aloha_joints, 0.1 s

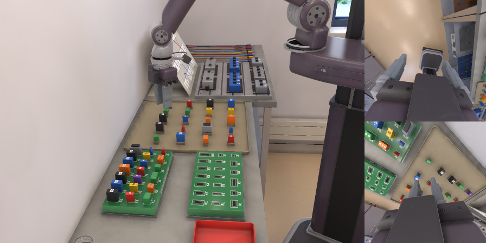R joints 46 48 8 88 1 35 -33, 387 -523 157, 3 -2 -100, -24 -97 1, 30. L joints 1 45 5 88 0 41 -1, 523 195 194, 0 0 -100, 0 -100 0, 94. Torso joints 830. Base. Camera 1205 176 644, -70 -54 -46, -59 81 -4
[0.015, 0.789, 0.092, 1.544, -0.001, 0.716, -0.014, 1.00, 0.804, 0.840, 0.137, 1.529, 0.019, 0.603, -0.572, 0.31, 0.830, 0.000, 0.000, 0.000]

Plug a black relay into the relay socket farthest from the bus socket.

[0.015, 0.790, 0.092, 1.543, -0.001, 0.717, -0.014, 1.00, 0.832, 0.859, 0.156, 1.527, 0.007, 0.540, -0.426, 0.31, 0.830, 0.000, 0.000, 0.001]
